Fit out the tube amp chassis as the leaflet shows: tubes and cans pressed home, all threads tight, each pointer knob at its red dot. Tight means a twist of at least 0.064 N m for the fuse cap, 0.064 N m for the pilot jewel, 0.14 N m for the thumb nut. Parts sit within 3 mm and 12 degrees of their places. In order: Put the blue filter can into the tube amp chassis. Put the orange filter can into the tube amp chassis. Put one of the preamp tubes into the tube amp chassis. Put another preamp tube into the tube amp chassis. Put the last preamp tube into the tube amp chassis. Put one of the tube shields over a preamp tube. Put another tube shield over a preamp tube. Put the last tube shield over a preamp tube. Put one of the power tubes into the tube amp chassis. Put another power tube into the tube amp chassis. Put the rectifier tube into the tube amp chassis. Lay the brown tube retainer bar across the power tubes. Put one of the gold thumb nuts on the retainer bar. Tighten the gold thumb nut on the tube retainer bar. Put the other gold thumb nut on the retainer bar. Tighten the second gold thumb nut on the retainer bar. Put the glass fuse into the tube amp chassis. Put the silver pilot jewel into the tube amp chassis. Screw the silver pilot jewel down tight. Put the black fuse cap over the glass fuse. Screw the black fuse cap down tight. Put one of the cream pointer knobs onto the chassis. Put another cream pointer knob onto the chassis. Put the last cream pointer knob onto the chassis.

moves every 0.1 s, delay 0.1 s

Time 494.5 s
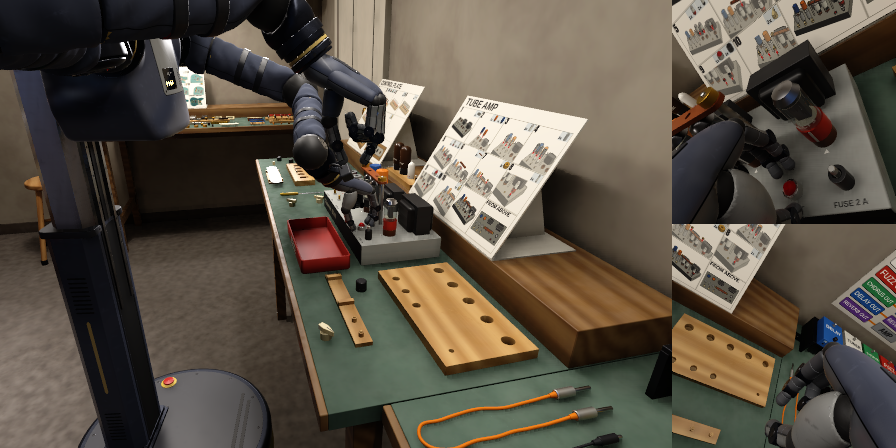C523 R505535397500600500600500506006t515532624i515562625m506543574r490540566l479539560e425493337 L514595480509599506417511445033t514476623i524429625m506427625r490460563l479461558e475526540

L500502500500482500500t505506501r500500502
L501502499500467500500m500503500e496514469
L501501499500459500500t499497501r500499501
L502501499500457500500t500494501r500499501
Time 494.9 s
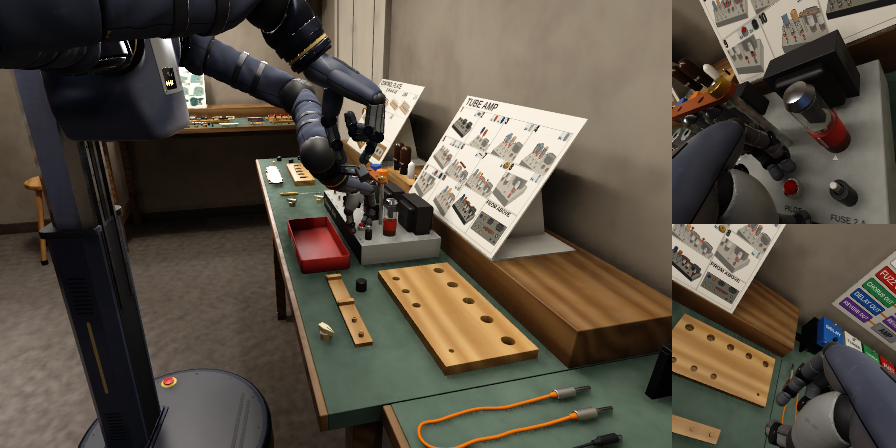C523 R505535397500600500600500506006t515532624i515562625m506543574r490540566l479539560e425493337 L513595481506599508438510422038t517484624i524431625m506431625r490460565l478461559e474529534

L502501500501457499500t502491500e495506461
L503501501501457499500t506490500e500492460
L505501501501457499500t510490500e501484461
L506500501501459499500t512491500i500503500m500504500e498485464
